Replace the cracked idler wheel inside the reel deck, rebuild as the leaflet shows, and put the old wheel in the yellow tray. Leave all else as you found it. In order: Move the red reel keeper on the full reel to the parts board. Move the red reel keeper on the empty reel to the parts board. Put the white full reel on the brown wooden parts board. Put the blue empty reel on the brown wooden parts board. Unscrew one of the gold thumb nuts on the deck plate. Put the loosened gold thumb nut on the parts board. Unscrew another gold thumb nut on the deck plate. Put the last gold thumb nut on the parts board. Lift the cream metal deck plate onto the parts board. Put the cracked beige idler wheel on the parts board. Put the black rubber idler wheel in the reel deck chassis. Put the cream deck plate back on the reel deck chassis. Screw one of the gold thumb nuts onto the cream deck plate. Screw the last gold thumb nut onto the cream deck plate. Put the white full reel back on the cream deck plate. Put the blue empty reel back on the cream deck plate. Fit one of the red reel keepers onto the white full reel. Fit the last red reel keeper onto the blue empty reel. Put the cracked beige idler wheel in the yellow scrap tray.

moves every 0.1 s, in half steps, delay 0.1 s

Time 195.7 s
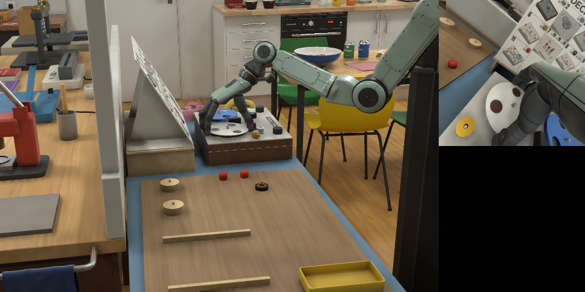C520 R503643680495600494402494480115t522481643i528615650m505617649r483612645e609611657

Rt497518504i499482501m501488500r501494501
Rt494516503
Rt493516502m501487500r501495500
Rt493516502i499481502
hold
hold
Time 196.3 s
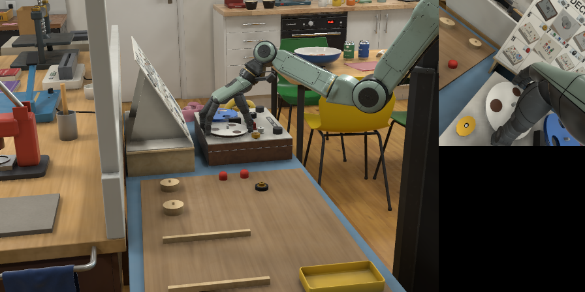C520 R504643680495600494402494480115t522482645i528616650m505618649r483613645e609611657

R500496500t494515502
R500490500
R498486501
R500482500
Rt494515501m502487500r501494501
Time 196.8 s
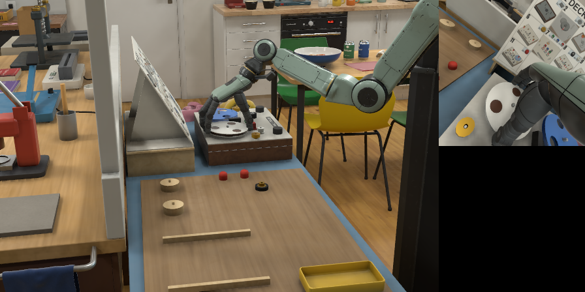C520 R503641680495600494402494480115t520482645i528615650m505617649r483613645e608610657

hold
hold
hold
R500496500t495513502r501495500
hold
R500496500
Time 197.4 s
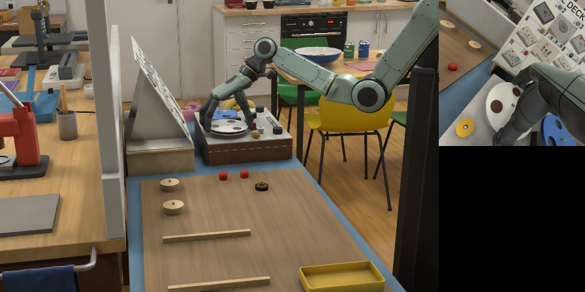C520 R503640680495600494402494480115t519482644i528615650m506617649r484613646e608610657

R501496502
hold
R501496502
Rt497513502m500487501r501494500
R501496502
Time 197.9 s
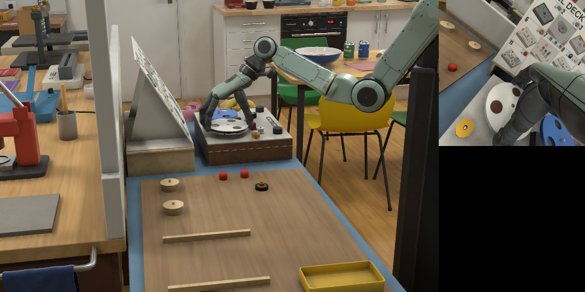C520 R503640680495600494402494480115t519481644i529615650m506617650r484613646e608610657

hold
hold
hold
R500484500
R502470496t497512501i497482501r500494501
R513472470
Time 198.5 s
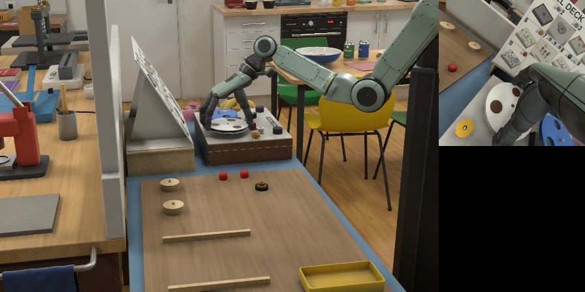C520 R503637680495600494402494480115t519481644i528614650m505617650r484613645e607610658

R526484438500502500500
R538492405
R546496385499502498500
R548500378499502498500
R549502377499502498500
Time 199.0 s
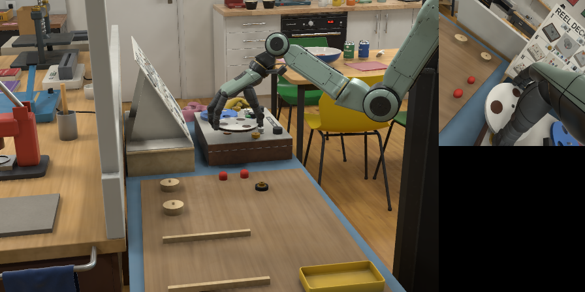C520 R513634657495600494402494482115t520480643i527614650m505616650r484612646e619617645

R549506377499502498500
R547512376498502497500
R529518377498502497500
R500524387499502498500
R446526426499502498500
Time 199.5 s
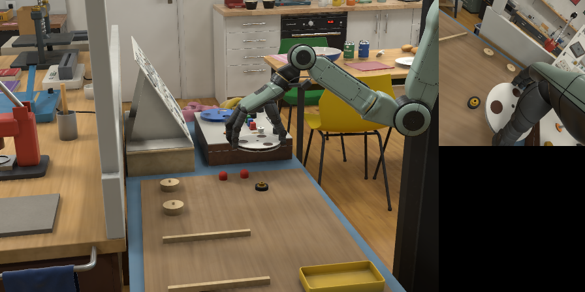C520 R524637623496600494401495485115t520480643i527614650m505616650r484612646e631621634

R395526464499504498500
R376522486
R378518495497502500500
R389514496
R398512498500502503500
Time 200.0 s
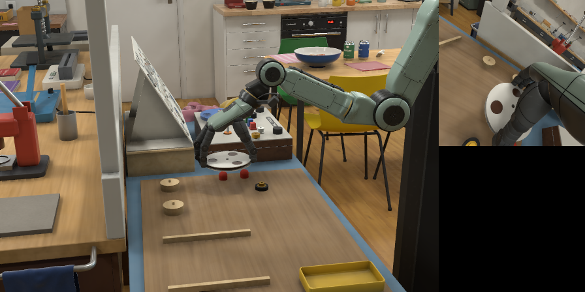C520 R496644614499600493401498487115t520480643i527613650m505616650r484612646e606612631

R403512498500504503500
R412510499
R418510502
R426510501500502503500
R437514500
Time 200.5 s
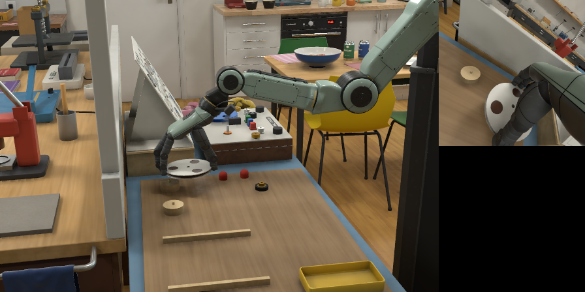C520 R471649612499600493401498489115t520480643i527613650m505616650r484612646e585597630

R453518501
R472512503
R489502506
hold
hold
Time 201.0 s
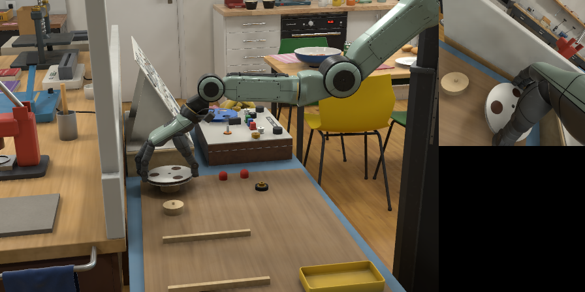C520 R463652612498600493401498490115t520480643i527613650m505616650r484612646e579591629

hold
hold
hold
hold
hold
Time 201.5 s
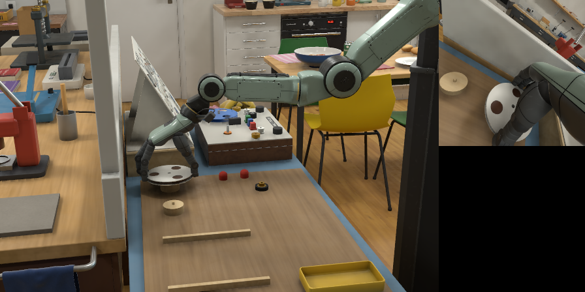C520 R463652612498600493401497490115t520480643i527613650m505616650r484612646e579591629

R500506500503500500500
R499516498504500502500
R498518497i499483501m502489500r501496500
R499514498501500502500t502510502i499487501m502492500r500497500
R500506500t499503501i500496501m500497500r500499500
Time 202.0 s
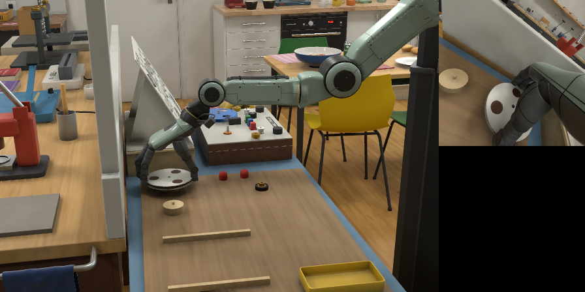C520 R462656612497600495401496490115t520480643i527613650m505616650r484612646e579591629

Rt499500500i500501500m499500500r500501500
Rt498500499m500501500
R502500499t499500499m500501500r500501500
Rt500500499i500501500m500501500r500501500
Rt499498499i499503500m500503500r500503500
